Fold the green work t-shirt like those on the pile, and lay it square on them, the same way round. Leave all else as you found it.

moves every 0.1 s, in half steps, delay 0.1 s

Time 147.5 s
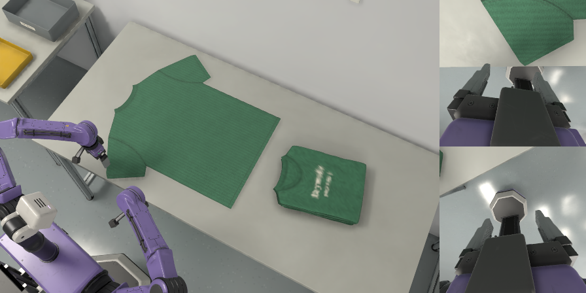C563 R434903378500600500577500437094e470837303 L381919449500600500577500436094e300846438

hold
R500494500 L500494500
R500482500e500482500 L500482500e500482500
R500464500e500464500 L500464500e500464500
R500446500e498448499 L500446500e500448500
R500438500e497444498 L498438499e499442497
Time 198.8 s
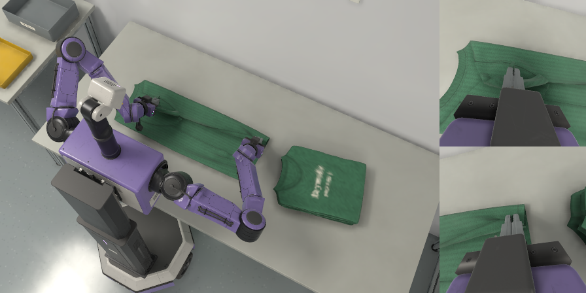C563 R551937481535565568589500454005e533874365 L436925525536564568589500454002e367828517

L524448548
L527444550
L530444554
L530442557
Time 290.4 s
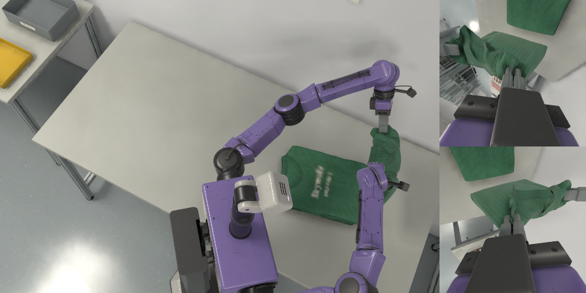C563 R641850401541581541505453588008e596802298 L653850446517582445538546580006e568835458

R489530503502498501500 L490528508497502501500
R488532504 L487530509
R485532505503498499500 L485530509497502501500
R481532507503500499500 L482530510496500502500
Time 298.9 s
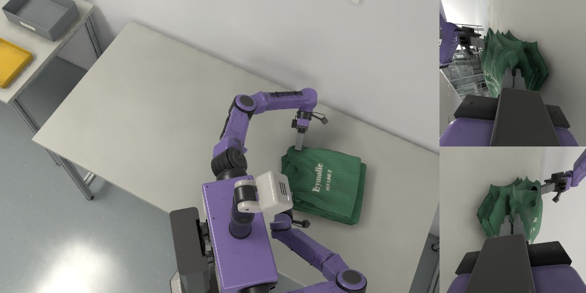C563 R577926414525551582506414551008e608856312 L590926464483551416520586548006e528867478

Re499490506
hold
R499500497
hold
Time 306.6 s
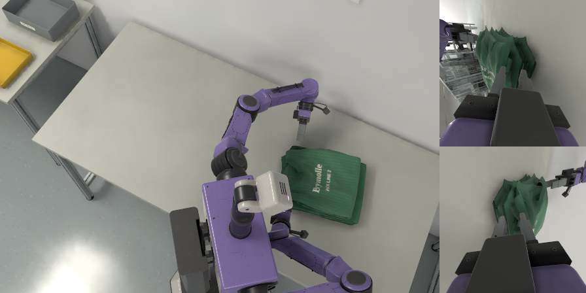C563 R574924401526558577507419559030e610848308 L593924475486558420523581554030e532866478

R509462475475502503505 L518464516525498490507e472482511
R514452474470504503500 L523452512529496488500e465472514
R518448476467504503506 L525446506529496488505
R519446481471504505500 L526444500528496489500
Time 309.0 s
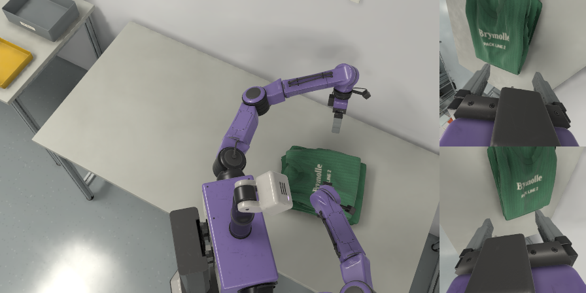C563 R602880391521592534518462591093e599804292 L622880469502592460528538588094e541852478

hold
hold
hold
R500500500500502500500 L500500500500498500500
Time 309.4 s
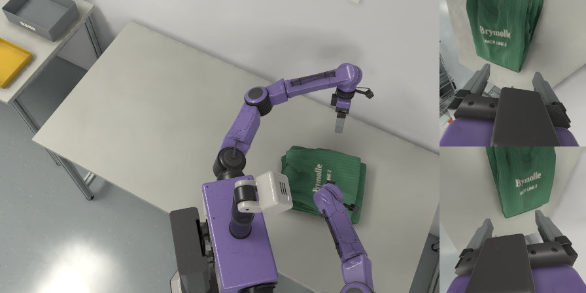C563 R603878391522592533518463591093e599804292 L623878468503592460528537588094e543852477

R506502501501506503500 L502502497502494504500
R511504502503510507500 L507504493503490507500
R517508503504514509500 L513506487505486510500
R521510504504518512497 L517508485505482510496
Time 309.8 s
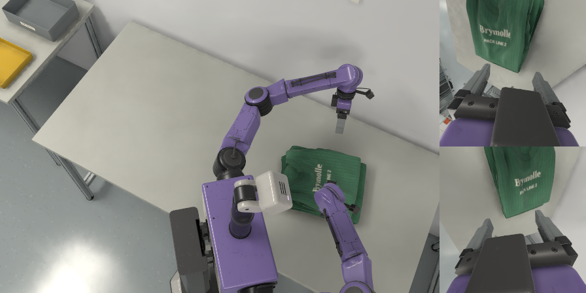C563 R604878391521592533522463590093e599804292 L624878468502592462524537590094e543851477

R526510504505522515500 L519508481507478511500
R527512505505524515500 L520510479509474513500
R529512506505526518500e512520503 L521512478509472515500
R529514506505528518496e514522504 L522514476511470516496
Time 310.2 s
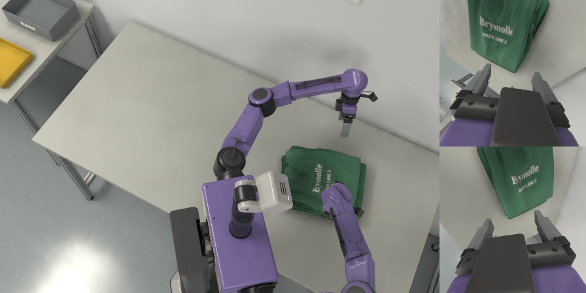C563 R609880392518593533536463586090e600806293 L627880465500594466510534593090e546851475

R533516507506532520500 L525516475511468516500
R535518508505534522497 L526518474513466517500
R535522508505536522500 L527520472513464517500
R536522511504536524500 L527522472514462518495
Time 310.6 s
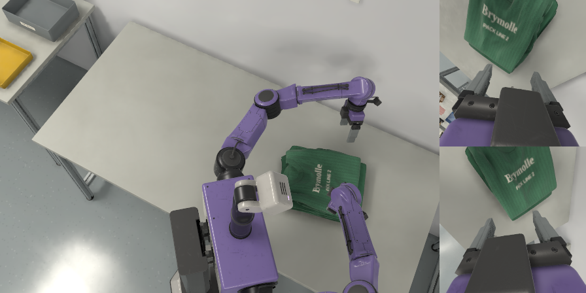C563 R614883393512594533555466576083e602809294 L631883461497596471489528595086e551850473

R536524511504538524500 L525524471514460518500
R537524509503538525495 L525524471515460517500e536498476
R537528509503540525500 L525526471515460517500e536504473
R536528511503540525497 L525528471518460516495e537500471
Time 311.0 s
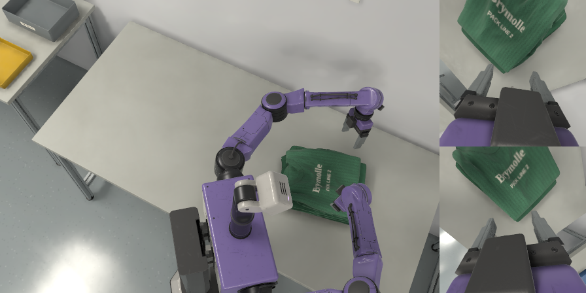C563 R620887395506594532575474561078e604813297 L636887456492597478464518592081e557848469

R533530511500540526500 L524530473518458516500e535500470
R533530511500540526497 L523530472519458514497e535498470
R531530510498540525500 L521530473519460514500e535498467
R530530512498540525500 L520530472519460514500
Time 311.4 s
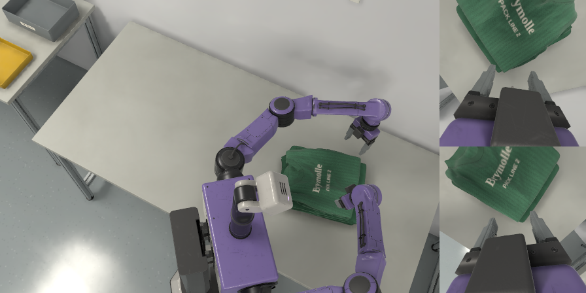C563 R626892397499595532590487541072e606818300 L640892451487598486442504581073e563849464

R527532510497538524500 L519532474519462512500
R527532510497538524495 L518532476520462510495
R524534510497536524500 L517534477520464510500
R524534510495534523500 L514534478518466509500
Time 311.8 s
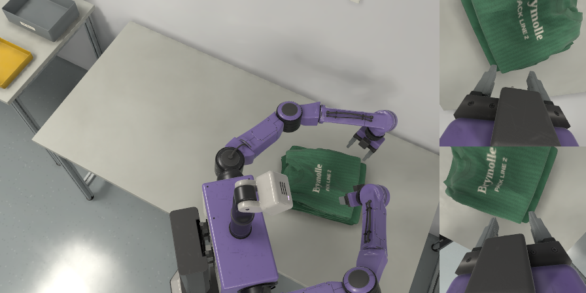C563 R631897399492595531598501519067e607822305 L643897447482598493425491566068e569848459

R522534509496532521500 L513534480518468509500
R520532510494530520496 L512532481516470508496
R518532509496528518500 L511532483516472508500
R515530510494526517500 L509530482516474505500
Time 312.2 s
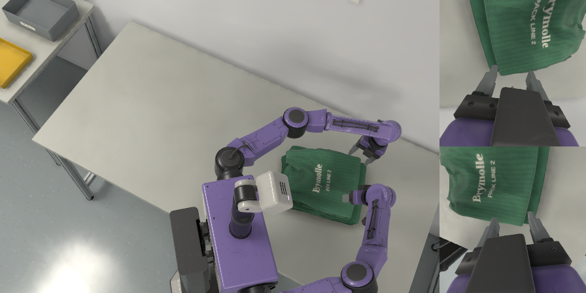C563 R634903401486594530599515501063e607828310 L645903444477597499415480549064e574848452

R515530507495524516500 L508528484514476504500
R512526507493522515500 L507526485514478504497
R510524506494520513500 L506524490512480503500
R507522507495518511497 L505522489512482503500
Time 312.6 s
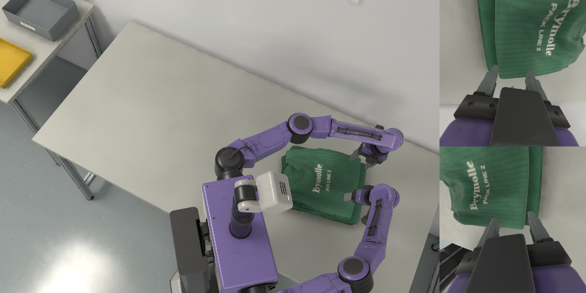C563 R637908402481594529596524486063e607834315 L647908441474596504410474534061e577849447

R507520504496516510500 L504518490511486502500
R507516504497512508500 L503514492508488503500
hold
R502504501499504502500 L501504498
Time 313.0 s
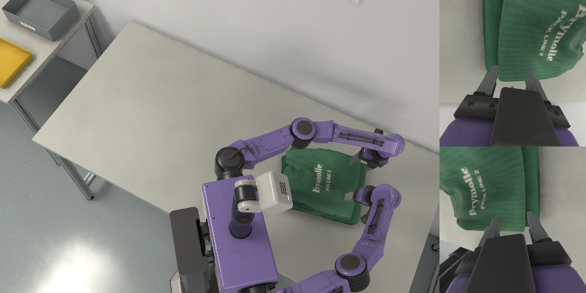C563 R638911403478593529593529477060e606838319 L647911439472596507408471525061e579850443

L500502500
hold
hold
hold
R503514499 L506514499
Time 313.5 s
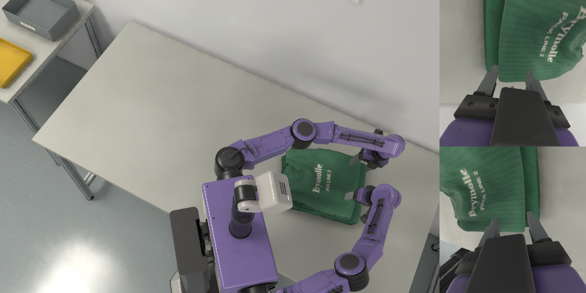C563 R638912403478593529593529476060e606839319 L647912439472596507408471524061e580851442

R506528499499500502500 L510530499
R506538499 L514540500
R507538497497498501497 L513542501500500500497
R506536499 L512538500
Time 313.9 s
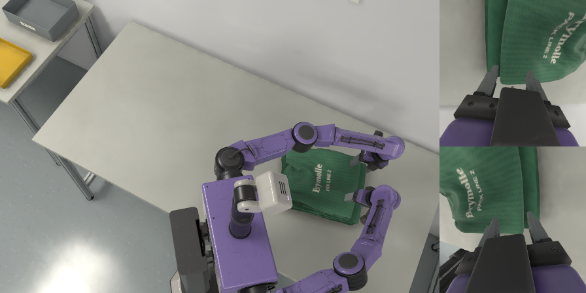C563 R639915403477593529592530476060e605841320 L649915439471596507408470524061e581853439

R503534499 L506536499
R500532500498500499500 L503532499
R497530501497500501495 L500530500501500498494
R497528501 L499528502
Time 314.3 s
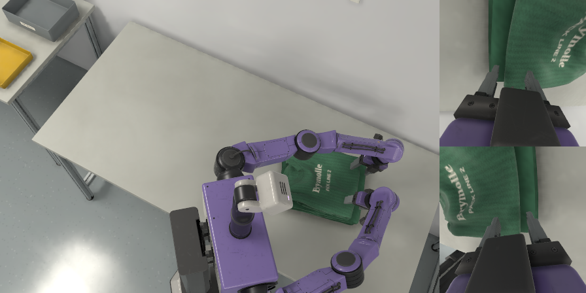C563 R639921403477593527593529476057e605846323 L650922439471596507408470524058e583856433

R496528502497500501495 L497526501500500500495
R497522501 L497522501
R497518501498500499492 L497518501500500500493
R498512499 L497512501
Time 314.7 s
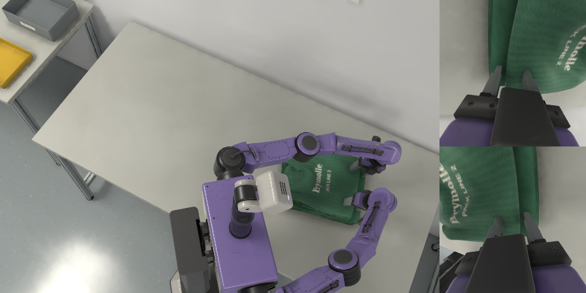C563 R639926403477594526592530476047e603849325 L650926440471596507407471524047e583858432

L497508501
hold
hold
R500500500
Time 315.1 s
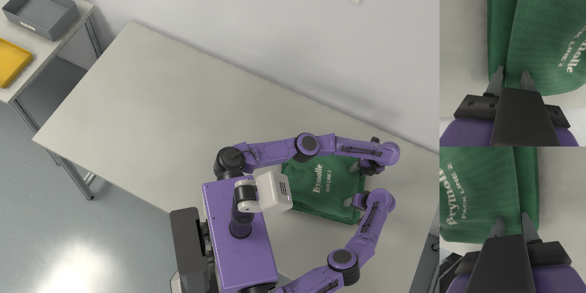C563 R639927403477594525593529476039e603850325 L649928440472596507407471524040e583859433

R500500500500500500490 L500500500500500500489
hold
R497502501e503510495
Re503508495
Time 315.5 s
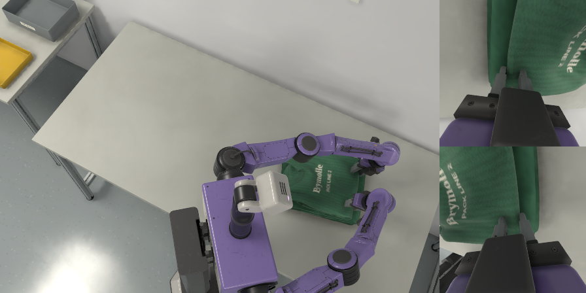C563 R639927403477594525593529476029e603850325 L649928440472596507407471524029e583859433

hold
hold
hold
hold
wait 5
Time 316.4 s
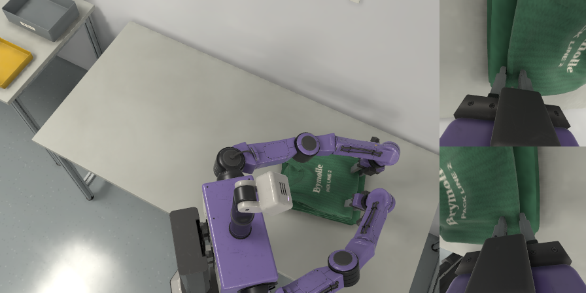C563 R638928403477594525593529476029e603851324 L649928440472596507407471524029e583859433

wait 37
R500500500500500500490 L500502500500500500490
hold
R500502500500500500497
hold
R500502500500500500492 L500502500500500500490
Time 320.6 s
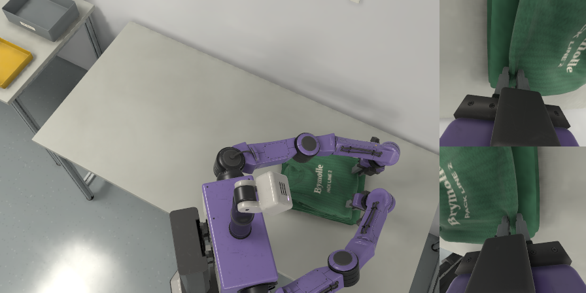C563 R638928403477594525593529476017e603851324 L649928440472596507407471524019e583859433

R500502500
hold
hold
R500504500500500500495 L499504502500500500495
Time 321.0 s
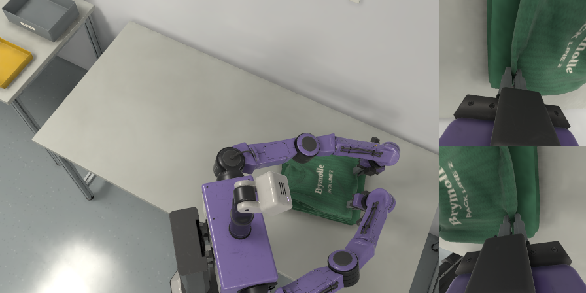C563 R638928403477594526593529476011e603851324 L649928440472596507407471524009e583859432

R500504500500500500495 L499504502500500500495
hold
R502508501
hold
